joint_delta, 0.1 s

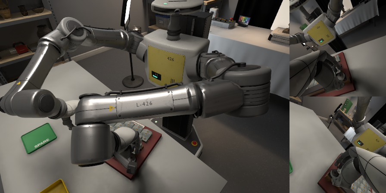R joints 114 29 -123 56 -31 108 15, 609 -78 98, 1 1 -100, -96 -29 -1, 35, tips 14 26 134, 26 76 136, 7 76 135, -11 44 71. L joints 106 52 -94 83 147 -99 -113, 586 178 97, 0 0 -100, 96 29 0, 34, tips 14 -26 134, 26 -76 136, 7 -76 135, -11 -43 71. Torso joints 555. Base. Camera 771 408 589, -58 -50 -64, -63 78 -4

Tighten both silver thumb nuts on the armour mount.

R528475509526381512303501t500500500i500500500m500500500r500500500 L490566504546528630683499t500500500i500499500m500499500r500500500 T501 B500500500
